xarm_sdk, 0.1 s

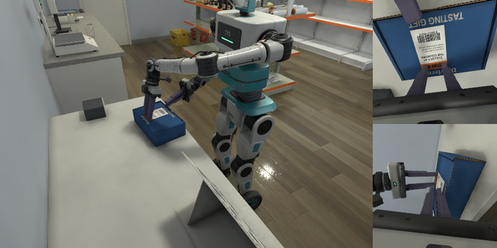R 437 -86 894, 92 36 -18, -18 -3 -98, 8. L 564 -46 878, 25 4 -97, -17 99 0, 40. Base. Camera 761 954 1522, -31 -75 -58, -92 39 -1
right.set_servo_cartesian([437.4, -86.4, 894.4, -100.4, 2.3, -69.2])
right.set_gripper_position(54)
left.set_servo_cartesian([564.1, -46.1, 877.8, 179.9, 14.7, -170.5])
left.set_gripper_position(263)
base.move(0.0, 0.0, 0.0)

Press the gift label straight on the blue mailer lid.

right.set_servo_cartesian([431.6, -98.7, 902.4, -100.4, 2.3, -67.7])
right.set_gripper_position(60)
left.set_servo_cartesian([564.1, -46.1, 881.7, 179.8, 14.8, -170.4])
left.set_gripper_position(268)
